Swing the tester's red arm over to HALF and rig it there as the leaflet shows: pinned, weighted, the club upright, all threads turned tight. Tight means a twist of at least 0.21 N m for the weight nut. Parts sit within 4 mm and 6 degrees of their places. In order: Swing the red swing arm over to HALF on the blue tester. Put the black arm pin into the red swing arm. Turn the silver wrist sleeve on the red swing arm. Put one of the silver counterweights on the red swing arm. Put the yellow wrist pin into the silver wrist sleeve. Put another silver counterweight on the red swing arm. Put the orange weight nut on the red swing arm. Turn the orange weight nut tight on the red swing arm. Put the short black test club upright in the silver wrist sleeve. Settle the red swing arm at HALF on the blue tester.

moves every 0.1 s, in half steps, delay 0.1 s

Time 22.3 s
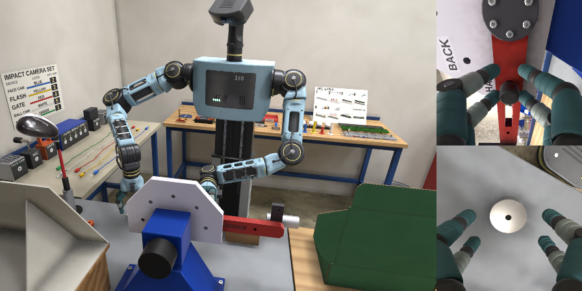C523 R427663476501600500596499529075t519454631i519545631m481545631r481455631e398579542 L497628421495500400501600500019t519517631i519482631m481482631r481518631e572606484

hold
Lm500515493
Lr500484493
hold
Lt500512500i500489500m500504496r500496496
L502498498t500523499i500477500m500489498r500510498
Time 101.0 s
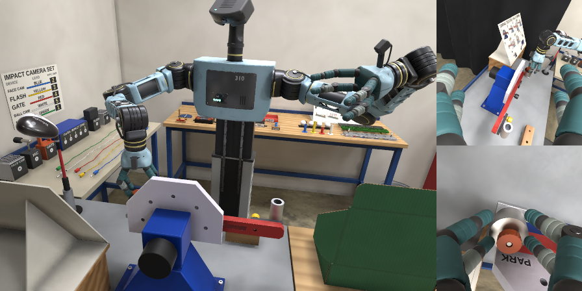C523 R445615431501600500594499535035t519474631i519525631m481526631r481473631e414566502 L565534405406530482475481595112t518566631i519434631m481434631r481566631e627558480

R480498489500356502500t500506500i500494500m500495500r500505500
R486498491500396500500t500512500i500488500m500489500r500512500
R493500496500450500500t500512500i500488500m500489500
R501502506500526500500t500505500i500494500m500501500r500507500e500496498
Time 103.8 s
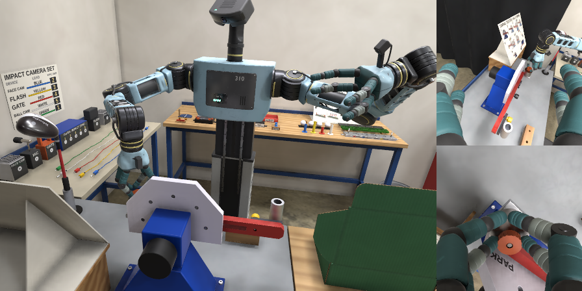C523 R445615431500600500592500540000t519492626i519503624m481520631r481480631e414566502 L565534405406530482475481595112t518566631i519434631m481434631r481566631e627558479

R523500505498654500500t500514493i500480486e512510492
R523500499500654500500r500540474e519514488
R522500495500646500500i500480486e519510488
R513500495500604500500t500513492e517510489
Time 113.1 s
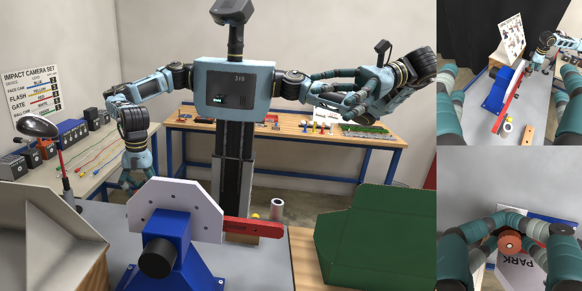C523 R447616432500600499599500486000t519492626i519502624m481520630r481480631e415567501 L566534405406530482475481595112t518566631i519434631m481434631r481566631e627558479

R513502495500604498500
R507502497500558498500
hold
R500502502500506500500
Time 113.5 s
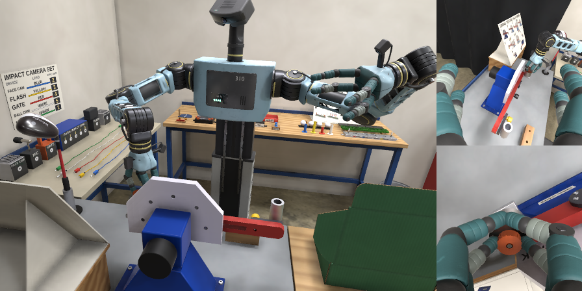C523 R449616431500600500576500436000t519492626i519502624m481520630r481480631e417569500 L565534405406530482475481595112t518566631i519434631m481434631r481566631e627558479

hold
hold
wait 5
Rt500513493i500481487m500460475r500540475
R497504503500490500500t500505498i500492496m500471486r500529486
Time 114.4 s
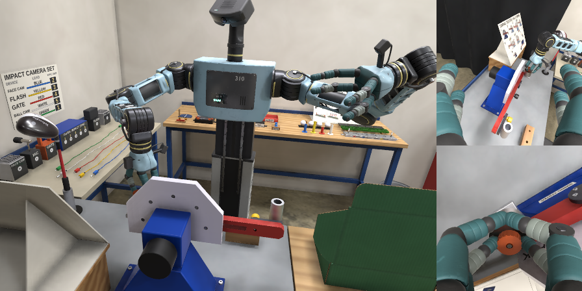C523 R449616431499600499575500434000t519492626i519502624m481520630r481480631e417569500 L565534405406530482475481595112t518566631i519434631m481434631r481566631e627558479

R490502506500450500500t500491503i500511505m500492497r500508497
R484500509500404500500t500483505i500523507m500505500r500495500e486486509
R477498509500368498500m500506501r500494501
R474498506500352498500t500489503m500506501r500494501
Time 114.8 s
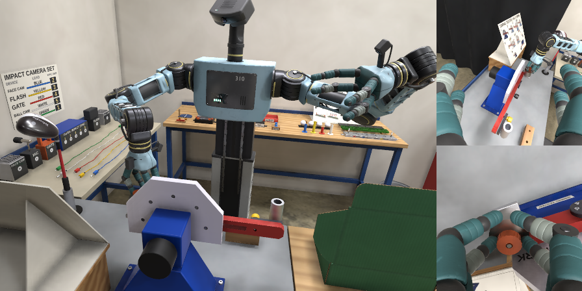C523 R448616432500600499596500470023t519479630i519518630m481523630r481476631e415567501 L566534405406530482475481595112t518566631i519434631m481434631r481566631e627558479

R475494502502348500500
R476494499500348500500m500501500r500499500
R479494493500346500500
R482496490500354500500t500506500i500495501m500494500r500507500
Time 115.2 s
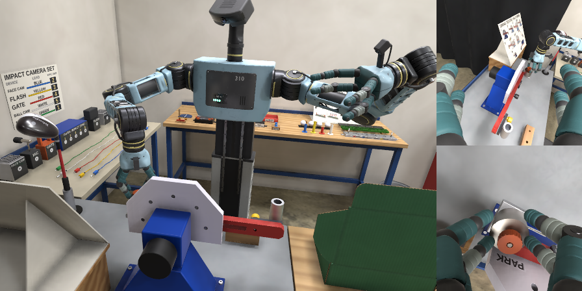C523 R444615431501600500584499554034t519475631i519525631m481526631r481474631e414565502 L565534405406530482475481595112t518566631i519434631m481434631r481566631e627558479

R488498491500394500500t500512500i500489501m500488500r500513500
R494502499500450500500i500489500m500488500
R503502507500528500500t500502499i500496499m500496499r500505498e500498500
R509504514500590502500t500507495i500486492m500481492r500520491
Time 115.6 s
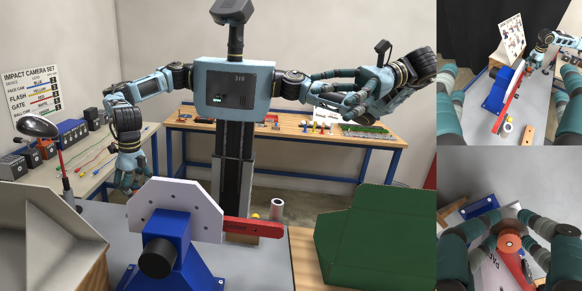C523 R443615430501600500557499582014t519485631i519515631m481522632r481478633e414564501 L565534405406530482475481595112t518566631i519434631m481434631r481566631e627558479

R515504516500630502500t500516491i500474484m500468483r500534482
R519502515500648500500t500523486i500466476m500459474r500542473
R523502509498652500500t500517490i500475482m500459473r500542473
R523502505498652500500i500479485r500542472e512508491
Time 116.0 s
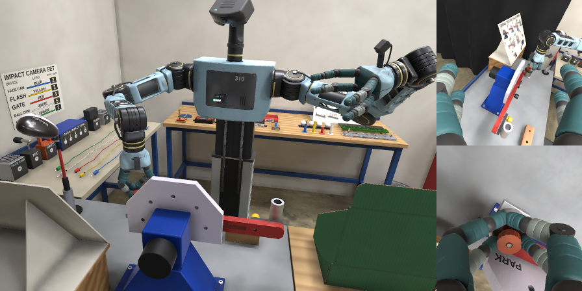C523 R446616431500600500598500519000t519493626i519502623m481520631r481480631e414566502 L565534405406530482475481595112t518566631i519434631m481434631r481566631e627558479

R523502499500652500500
R519502496500646500500
R513502497500606498500
R506502499
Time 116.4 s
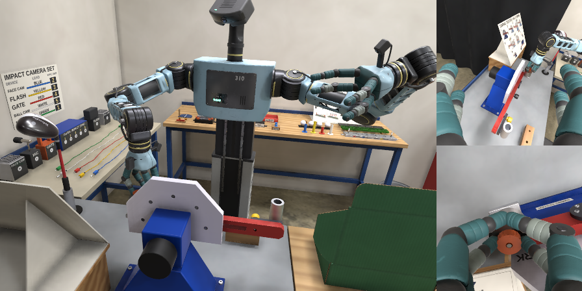C523 R449616431499600499582500442000t519493626i519502624m481520631r481480631e417568500 L566534405406530482475481595112t518566631i519434631m481434631r481566631e627558479

hold
R499502504500506500500
hold
R499502504500500500500
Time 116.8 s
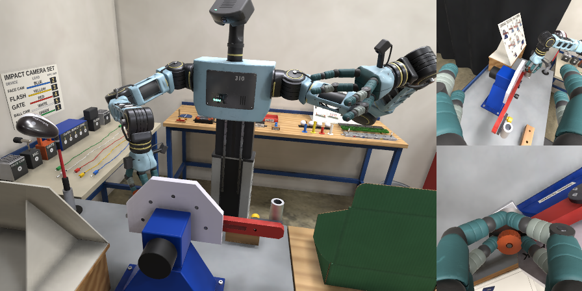C523 R449616431499600499575500434000t519493626i519502624m481520631r481480631e417568500 L565534405406530482475481595112t518566631i519434631m481434631r481566631e627558480

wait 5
R499504504t500514492i500480486m500460474r500541473
R497504503500490500500t500507496i500488493m500468483r500533482
R492502506500450500500t500493502i500507503m500488495r500512495
R483498511500404500500t500483505i500521507m500504500r500496500
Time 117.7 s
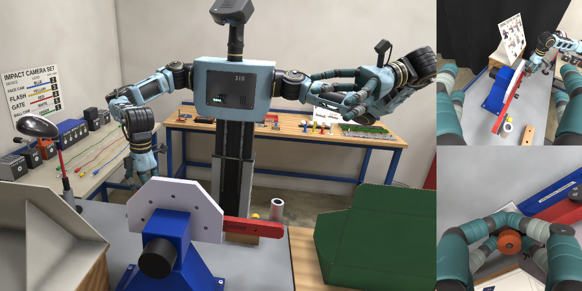C523 R449616431499600499577500436000t519492626i519503624m481520631r481480631e417568500 L565534405406530482475481595112t518566631i519434631m481434631r481566631e627558480

R477498509502368498500t500483505i500523507m500506500r500494500
R474496506502352498500m500506501r500494501
R473496502502348500500m500505501
R474496498500348500500m500502501r500499501
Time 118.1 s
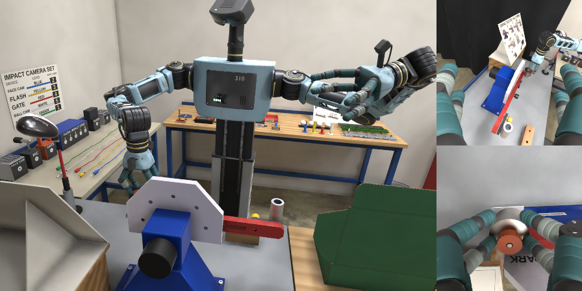C523 R446616431500600500600500502032t519475631i519523631m481525631r481474631e414566502 L565534405406530482475481595112t518566631i519434631m481434631r481566631e627558479

R477496493500346500500m500499500e497478497
R482496490500354500500t500506500i500495500m500494500r500507500
R488498491500396500500t500512500i500489500m500487499r500513499
R495500497500450500500t500512500i500489500m500487500
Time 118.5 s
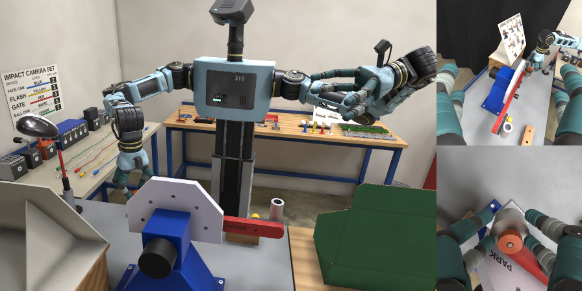C523 R443615430501600500564499577030t519477631i519524631m481524631r481476632e414563501 L565534405406530482475481595112t518566631i519434631m481434631r481566631e627558480

R503500507500526500500t500502499i500496499m500494498r500506498
R509502512498588500500t500507496i500486494m500480492r500520492
R517504516498630502500t500516490i500473484m500466481r500535481
R522502513500648502500t500523486i500465476m500458472r500543471
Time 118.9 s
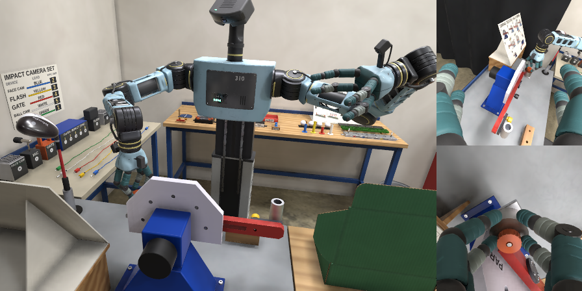C523 R444615430501600500575500566009t519487629i519512628m481521631r481480631e414565502 L565534405406530482475481595112t518566631i519434631m481434631r481566631e627558479

R524502510500652500500t500517490i500474482
R526502504500654500500t500514492i500479485e514512491
R523502499498654498500m500459473r500542472e515510489
R522502495500646500500t500513492
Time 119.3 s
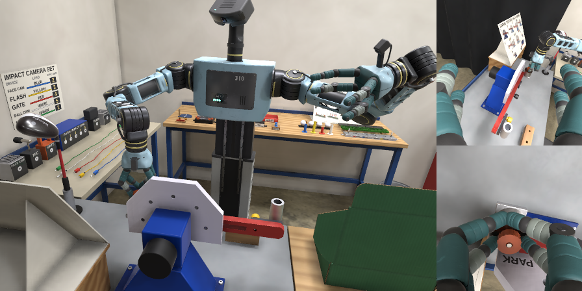C523 R447616432500600499599500486000t519493626i519503624m481520631r481480631e415567501 L565534405406530482475481595112t518566631i519434631m481434631r481566631e627558479

R515502495500604498500
R507502497500558500500
hold
hold
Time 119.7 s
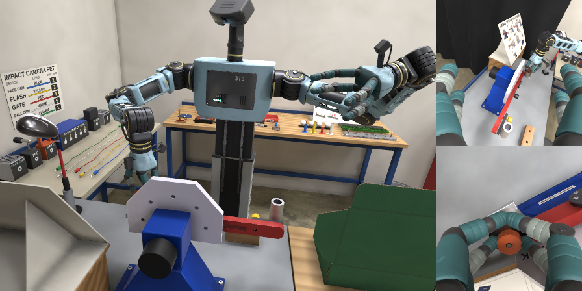C523 R449616431499600500576500435000t519493625i519503624m481520631r481480631e417568500 L565534405406530482475481595112t518566631i519434631m481434631r481566631e627558479

hold
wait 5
R499502504i500480486
R497502505500490498500t500508496i500487492m500466481r500535480
R492500508500450498500t500494502i500505502m500486494r500515494
